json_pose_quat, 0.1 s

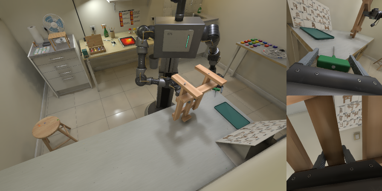R 480 115 251, 83 56 1, -56 83 0, 48. L 119 487 14, 93 -35 -9, -35 -94 1, 96. Base. Camera 1135 -186 975, -69 -6 -73, -7 100 -2
{"right": {"position": [0.480, 0.115, 0.251], "rotation": [0.680, -0.205, 0.672, 0.208], "gripper": 0.048}, "left": {"position": [0.119, 0.487, 0.014], "rotation": [0.122, 0.726, -0.130, 0.664], "gripper": 0.096}, "base": [0.000, 0.000, 0.000]}

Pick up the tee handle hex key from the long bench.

{"right": {"position": [0.480, 0.115, 0.246], "rotation": [0.677, -0.207, 0.675, 0.206], "gripper": 0.038}, "left": {"rotation": [0.124, 0.728, -0.129, 0.662], "gripper": 0.058}}
